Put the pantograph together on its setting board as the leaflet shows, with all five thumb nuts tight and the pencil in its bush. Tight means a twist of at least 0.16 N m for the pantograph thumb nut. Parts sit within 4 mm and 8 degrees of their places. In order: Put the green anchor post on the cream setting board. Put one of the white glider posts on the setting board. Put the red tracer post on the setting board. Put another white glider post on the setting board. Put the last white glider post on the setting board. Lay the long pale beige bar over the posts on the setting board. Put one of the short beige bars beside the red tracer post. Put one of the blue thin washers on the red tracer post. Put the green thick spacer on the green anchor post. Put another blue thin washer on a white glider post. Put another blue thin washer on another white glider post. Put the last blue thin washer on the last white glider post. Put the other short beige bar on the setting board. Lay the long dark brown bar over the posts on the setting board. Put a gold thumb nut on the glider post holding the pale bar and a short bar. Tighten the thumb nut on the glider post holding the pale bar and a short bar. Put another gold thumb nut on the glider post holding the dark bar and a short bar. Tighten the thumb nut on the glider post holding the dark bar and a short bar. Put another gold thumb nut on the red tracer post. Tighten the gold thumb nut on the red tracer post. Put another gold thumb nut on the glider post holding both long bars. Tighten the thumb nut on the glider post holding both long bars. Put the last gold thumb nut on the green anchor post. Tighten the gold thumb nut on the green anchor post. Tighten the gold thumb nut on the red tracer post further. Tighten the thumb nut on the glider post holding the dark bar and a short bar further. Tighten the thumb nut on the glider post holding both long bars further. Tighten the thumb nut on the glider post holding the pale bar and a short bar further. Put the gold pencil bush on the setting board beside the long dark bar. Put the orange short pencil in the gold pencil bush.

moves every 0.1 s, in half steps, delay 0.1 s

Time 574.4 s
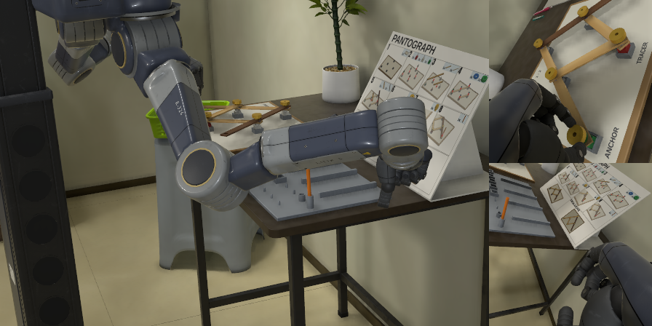C520 R549627557492595529532475591016t518525607i517568608m506543574r490540566l478539560e480609541 L451644799503600499406503534010t516470624i515434625m506455569r490458562l479459556e382605752

Lt496489498i503511497
Lt496488498i505512497
Lt496487498i505513497
Lt497486498i505513497
Lt498486498i503514497
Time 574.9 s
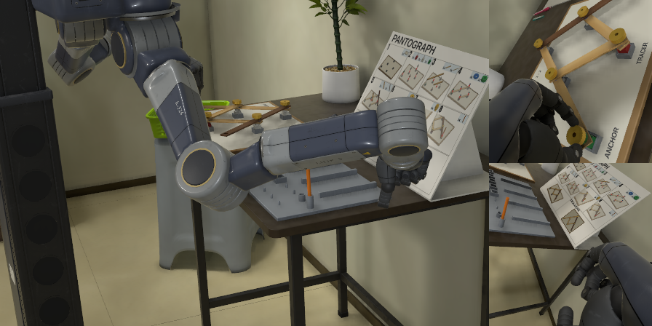C520 R549627557492595529532475591016t518525607i517568608m506543574r490540566l478539560e480609541 L451644799503600499406503534008t509468624i521436625m506455569r490458562l479459556e382605752

Lt500486498
Li499513497
Lt496499499i503501499
Lt495501499i504499499
Lt497503499i502497499
